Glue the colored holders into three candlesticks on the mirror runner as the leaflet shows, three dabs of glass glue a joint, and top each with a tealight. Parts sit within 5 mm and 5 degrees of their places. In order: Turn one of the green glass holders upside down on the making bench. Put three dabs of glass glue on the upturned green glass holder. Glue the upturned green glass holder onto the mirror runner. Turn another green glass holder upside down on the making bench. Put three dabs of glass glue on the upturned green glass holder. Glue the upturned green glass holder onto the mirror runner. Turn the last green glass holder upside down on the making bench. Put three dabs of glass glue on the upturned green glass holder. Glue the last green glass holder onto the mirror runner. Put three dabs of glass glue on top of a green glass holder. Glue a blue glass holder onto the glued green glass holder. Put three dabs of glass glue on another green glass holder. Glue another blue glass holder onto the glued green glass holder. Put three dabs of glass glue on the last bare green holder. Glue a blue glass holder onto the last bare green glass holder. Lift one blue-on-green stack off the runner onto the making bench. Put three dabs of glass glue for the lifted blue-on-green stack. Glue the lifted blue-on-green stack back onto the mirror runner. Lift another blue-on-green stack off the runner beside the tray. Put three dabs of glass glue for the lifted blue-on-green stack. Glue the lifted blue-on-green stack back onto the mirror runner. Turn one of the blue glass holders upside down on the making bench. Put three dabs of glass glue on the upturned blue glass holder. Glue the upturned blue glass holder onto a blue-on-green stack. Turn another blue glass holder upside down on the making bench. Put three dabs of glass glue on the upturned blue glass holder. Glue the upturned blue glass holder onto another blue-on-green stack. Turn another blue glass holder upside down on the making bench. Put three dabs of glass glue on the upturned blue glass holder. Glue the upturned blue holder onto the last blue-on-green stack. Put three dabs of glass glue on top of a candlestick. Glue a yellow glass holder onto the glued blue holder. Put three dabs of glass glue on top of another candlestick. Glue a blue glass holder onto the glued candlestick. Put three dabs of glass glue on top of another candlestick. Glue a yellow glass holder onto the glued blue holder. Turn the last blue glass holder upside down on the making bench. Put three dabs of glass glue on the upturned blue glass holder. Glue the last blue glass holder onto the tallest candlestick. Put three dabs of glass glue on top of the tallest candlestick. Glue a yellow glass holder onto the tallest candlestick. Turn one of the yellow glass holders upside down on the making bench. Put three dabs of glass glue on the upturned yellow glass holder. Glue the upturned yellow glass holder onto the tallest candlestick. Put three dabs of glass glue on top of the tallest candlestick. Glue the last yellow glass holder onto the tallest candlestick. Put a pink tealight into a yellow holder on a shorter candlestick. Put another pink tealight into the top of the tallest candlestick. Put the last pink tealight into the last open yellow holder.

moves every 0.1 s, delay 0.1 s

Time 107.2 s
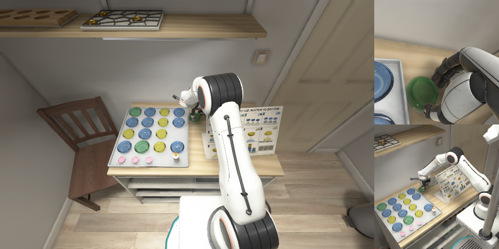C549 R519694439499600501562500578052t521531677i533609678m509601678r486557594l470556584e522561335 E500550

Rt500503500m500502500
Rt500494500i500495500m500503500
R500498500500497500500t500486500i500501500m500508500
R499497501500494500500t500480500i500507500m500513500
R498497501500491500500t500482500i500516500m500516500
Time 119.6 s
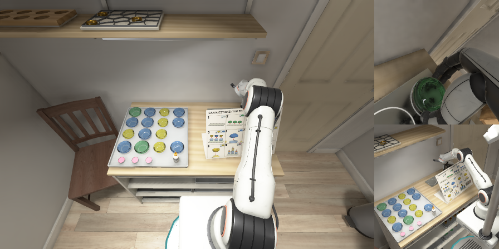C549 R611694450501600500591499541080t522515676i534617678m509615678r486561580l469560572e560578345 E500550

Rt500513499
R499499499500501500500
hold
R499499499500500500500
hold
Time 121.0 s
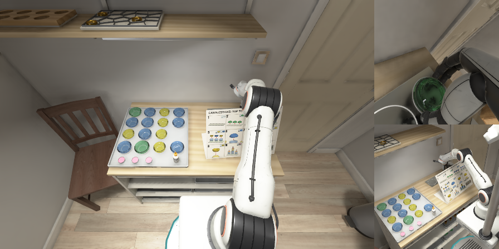C549 R610695450501600500591499541080t521515676i534617678m509615678r486561580l469560572e559579345 E500550

R499502499
R500498499
hold
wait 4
R499499499t500509500i500494500m500496500
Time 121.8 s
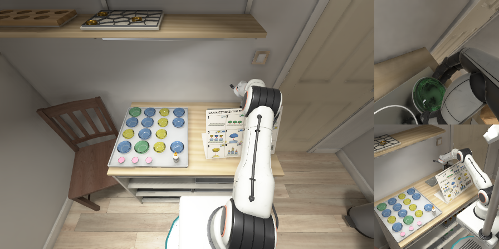C549 R610695450501600500591499541081t521515676i534617678m509616678r486561580l469560572e559579345 E500550

Rt500503500i500498500m500499500
Rt500499500i500501500m500501500
Rt500499500i500501500m500501500
Rt500498500i500502500m500502500
Rt500498500i500502500m500502500
Rt500495500i500506500m500507500r500499502l500499502
Rt500492500i500509500m500511500r500498506
Ri500506500m500508500r500498505l501497507
Ri500503500r500498509l502496506
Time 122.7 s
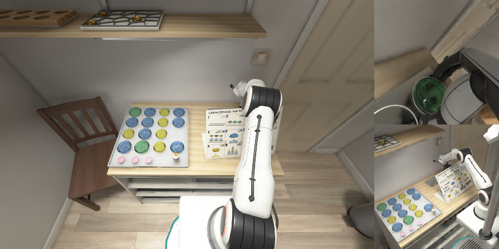C549 R610695450501600500591499541099t521507676i534627678m509626678r486559584l469559574e559579345 E500550

Rt501499500l501498507
Rr500499506l500499505
hold
Rr500500502l500500502
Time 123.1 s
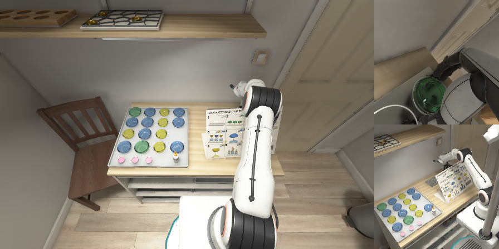C549 R610695450501600500591499541102t521504676i534628678m509628678r486557592l469555583e559579345 E500550

hold
Rr500500501l501500501
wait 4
R499499499
hold
hold
hold
R500497499
R500494499
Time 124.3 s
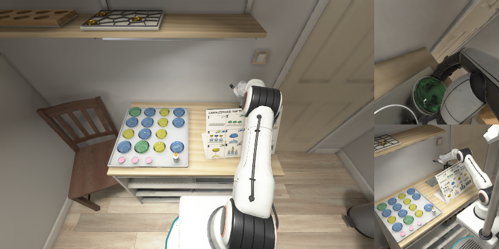C549 R610695450501600500591499541102t521504676i534628678m509628678r486557594l470555585e559579345 E500550

R500489499
R500486499
R500483499
R500481499
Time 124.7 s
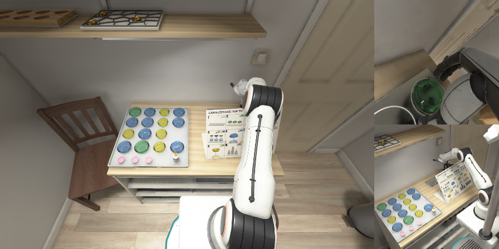C549 R610692450501600500591499541102t521504676i534628678m509628678r486557594l470555585e559577344 E500550

R496480499499500499500
R490480499497500499500
R483479498495500499500
R479480496494500498500
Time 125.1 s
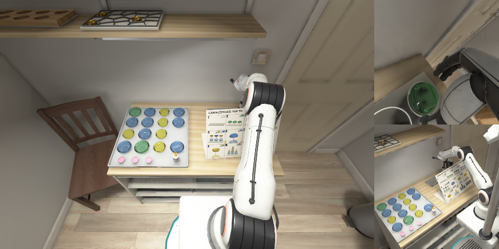C549 R608684450502600499591499541102t522504676i534628678m509628678r486557594l470555585e557573343 E500550

R477481496494500498500
R479483496494500498500
R486489497495500499500
R492494498496500499500
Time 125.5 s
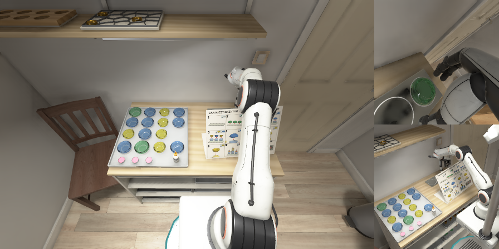C549 R599675448505599491591499541102t522504676i534628678m509628678r486557594l470555585e552570342 E500550

hold
hold
hold
hold
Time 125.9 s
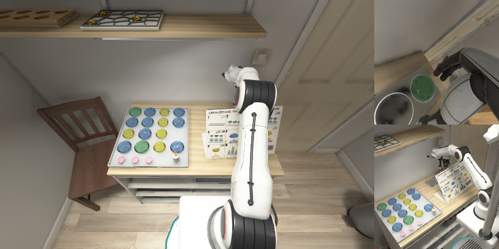C549 R597674448506599487591500541102t522504676i534628678m509628678r486557594l470555585e551571343 E500550

hold
Rt500498500i498503500m500493498
Rt500492501i495510501m498468487
Rt500486500i492516499m498446462
Rt500485499i491515498m500447443
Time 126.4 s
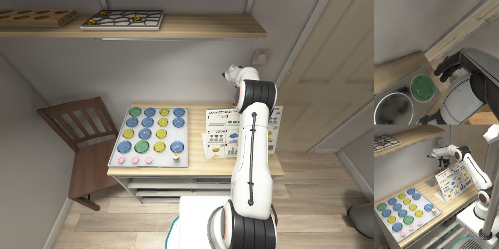C549 R597674448506599487591500541101t521501677i532633679m508615674r486557594l470555585e551571343 E500550

Rt500488498i493509497m503470446
Rt500494499
Rm500498488
Rm500500496
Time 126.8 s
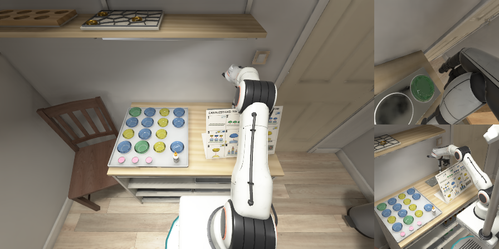C549 R597674448506599487591500541099t521485675i522648676m509562610r486557594l470555585e551571343 E500550

hold
R498499499t500508501i500489502
R492498499501499500500t500513501i500484502
R484497499501498499500t500515501i500483502
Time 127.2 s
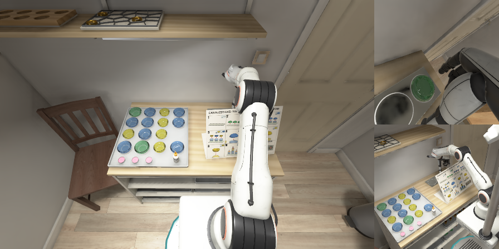C549 R596674448506599487591500541091t521490676i522641677m509562606r486557594l470555585e551571343 E500550

R472496498501496498500t500512500i500493500
R459496497501494497500t500506500i500496500
R451495495501493496500t500503500i500497500
R448495493500492496500i500499500
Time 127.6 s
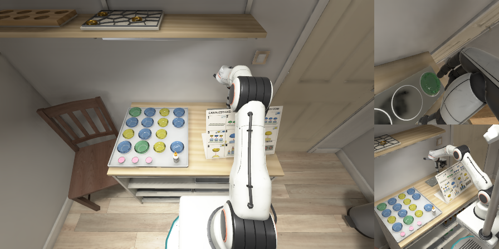C549 R583673447510599490588496547071t522503677i522629678m509562606r486557594l470555585e545567341 E500550

R445495492499491496500
R445496490499490496500
R446499488498490496500
R446502486497489495500
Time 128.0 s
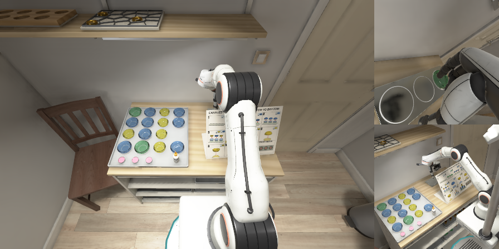C549 R560671444518598491580490559070t522504677i522628678m509562606r486557594l470555585e534561337 E500550

R447502484496488494500
R448501481495487493500
R449501481495486493500
R450502481494486492500
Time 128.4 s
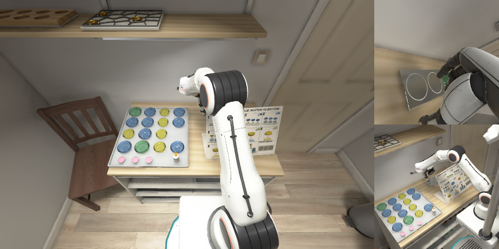C549 R537672437530595491566486574070t522504677i522629678m509562606r486557594l470555585e523558332 E500550

R453503481493487492500
R455503481493487491500
R457503481494486491500
R458503481494486491500
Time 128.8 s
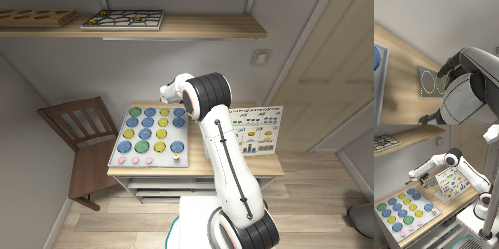C549 R517673429545589490547485587070t522504677i522629678m509562606r486557594l470555585e513558329 E500550

R459503481494487491500
R459502480495487491500
R460502479495486491500
R461502478495486491500
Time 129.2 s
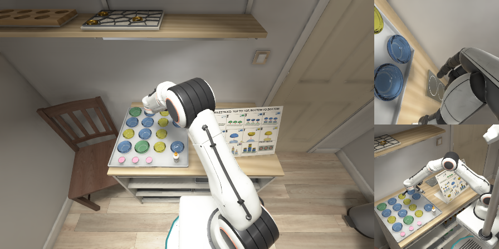C549 R499674421560580495526487596070t522504677i522629678m509562606r486557594l470555585e503559325 E500550

R461501478496486491500
R460501477496486491500
R458500477497485492500
R457500476497485493500
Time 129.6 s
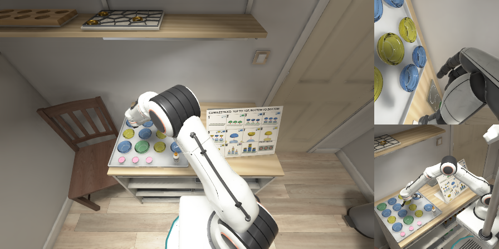C549 R482674412571570505502491600070t522504677i522629678m509562606r486557594l470555585e494561319 E500550

R458500474497485494500
R459501473498484495500
R458501471498483496500
R457501469498483497500
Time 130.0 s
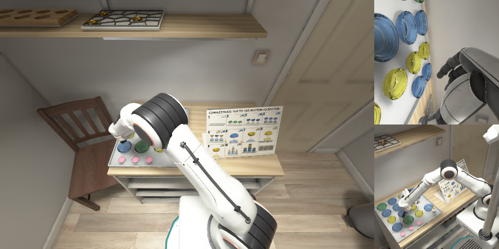C549 R463674402574563521477495597070t522504677i522629678m509562606r486557594l470555585e486561312 E500550

R458500467498483499500
R459500465497483501500
R460501464497483502500
R462503465497484503500
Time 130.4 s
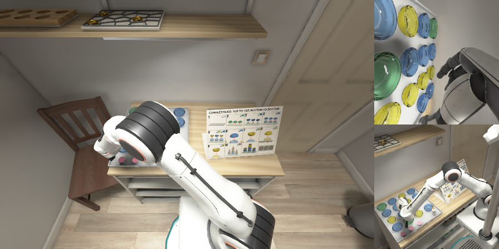C549 R444675389568563538452499588070t522504677i522629678m509562606r486557594l470555585e482558302 E500550

R469506470497487503500
R477510477497491503500
R487515487497495502500
R494518494498497502500
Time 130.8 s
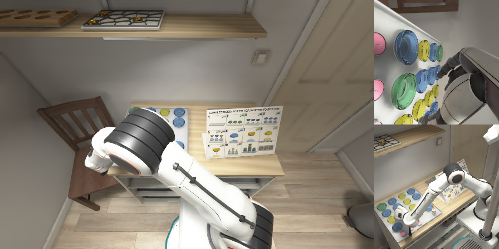C549 R430679378559566547437500578070t522504677i522629678m509562606r486557594l470555585e480556295 E500550

R499517499
R501515500
R502510500
R502505500500500500500
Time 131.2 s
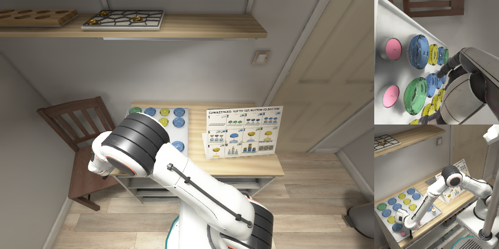C549 R429686377557567547436500577070t522504677i522629678m509562606r486557594l470555585e477560296 E500550

R501501500
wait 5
R502499500
hold
hold
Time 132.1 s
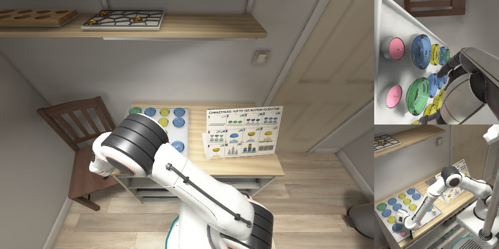C549 R430687377557567547436500577070t522504677i522629678m509562606r486557594l470555585e477561296 E500550

R501500499
R502502498
R503505498
R503509497
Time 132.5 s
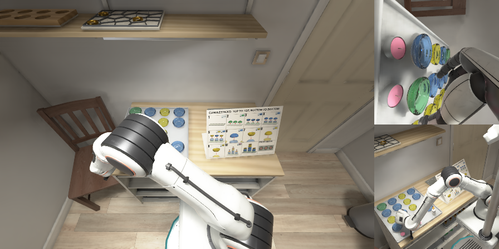C549 R430688377557567547436500577070t522504677i522629678m509562606r486557594l470555585e477561296 E500550

R503511496
R503510497
R503507499
R502506500
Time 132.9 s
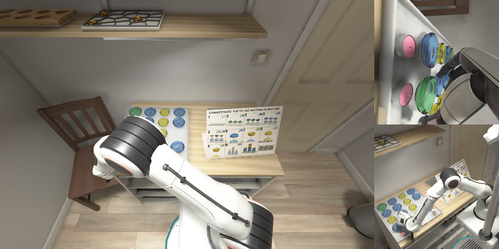C549 R431692376557567547436500577070t522504677i522629678m509562606r486557594l470555585e475563297 E500550

R502505499
R501504499
R501502500
R501500500
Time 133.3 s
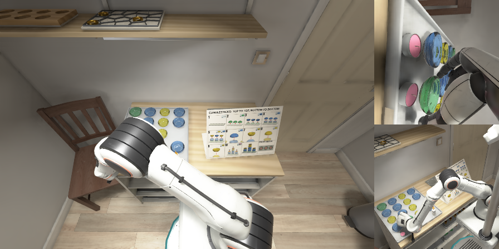C549 R431695376557567547436500577070t522504677i522629678m509562606r486557594l470555585e474565297 E500550

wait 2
Rt500505500i500495500
hold
Rt500505500i500495500
Rt500505500i500495500
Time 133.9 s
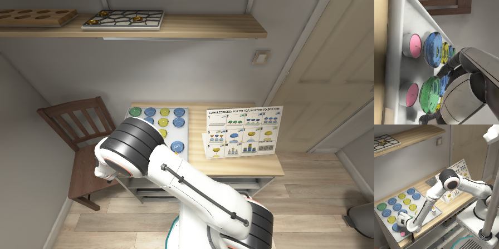C549 R431695376557567547436500577064t522508677i522625678m509562606r486557594l470555585e474565297 E500550

Ri500495500
Rt500504500i500499500
Rt500503500i500496500m500500499
Rt500507500i500492500m500500496r500500497l500501497
Rt500512500i500487500m500499495r500500496l501500496
Rt500512500i500487500m500500495r500500496l501501496
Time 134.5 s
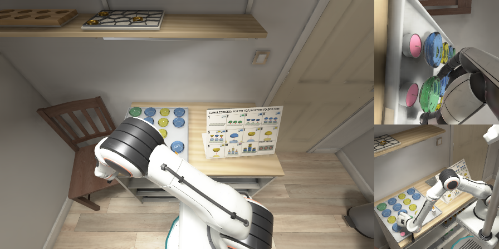C549 R431695376557567547436500577059t522511677i522621678m509562603r486557592l470556583e474565297 E500550

Rt500514500i500486500m500500495r500500496l501501496
Rm500500496r500500496
Ri501486499m500500496r500501496l500501497
Rm500500496r500501496l500501497
